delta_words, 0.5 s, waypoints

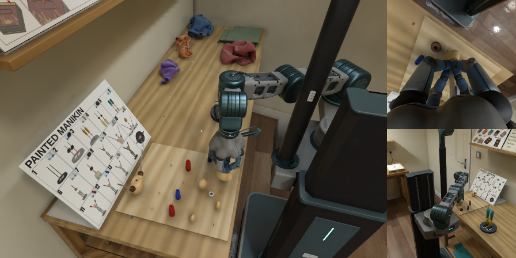R 102 663 526, 0 100 0, -47 0 -89, 0, tips 0 -11 156, 9 0 157, 0 9 158, -10 0 157. Base. Camera 758, 0 68 73, 100 0 0

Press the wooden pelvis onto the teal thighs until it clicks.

R right 3 up 152 away 18 close 1t500512492i478502486m500476484r523502485 B500500500
